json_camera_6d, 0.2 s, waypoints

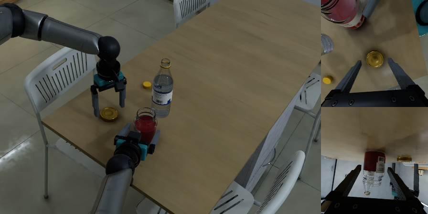R -53 70 1064, 19 -34 92, -97 -21 12, 80. L -164 3 1154, -8 73 68, -83 33 -45, 80. Camera 837, 8 -73 -68
{"right": {"position": [-0.053, 0.070, 1.064], "rotation": [-0.157, 0.916, 0.369, -0.970, -0.214, 0.119], "gripper": 0.080}, "left": {"position": [-0.164, 0.003, 1.154], "rotation": [0.548, 0.601, -0.582, -0.833, 0.329, -0.446], "gripper": 0.080}}

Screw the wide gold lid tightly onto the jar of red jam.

{"right": {"position": [-0.046, 0.053, 1.088], "rotation": [-0.158, 0.917, 0.367, -0.969, -0.215, 0.121], "gripper": 0.080}, "left": {"position": [-0.166, 0.016, 1.166], "rotation": [0.548, 0.601, -0.582, -0.833, 0.329, -0.444], "gripper": 0.080}}
